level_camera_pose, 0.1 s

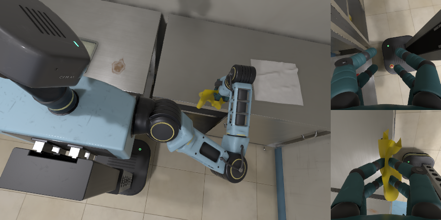R 317 747 370, 3 98 17, -15 17 -97, 0, tips 18 -5 131, 19 10 131, -19 10 127, -19 -7 127. L -246 937 323, 55 82 -18, -32 1 -95, 31, tips 19 24 131, 19 -24 131, -19 -24 131, -19 24 131. Camera 1822, 9 93 35, 100 -9 0
R579687343503598517485517403000t500500500i500500500m500500500r500500500 L438734331555582482468501405031t500500500i500500500m500500500r500500500

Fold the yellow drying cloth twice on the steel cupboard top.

R579687341t500520488i500470482m500483491r500517490 L438734331555582482468501405032
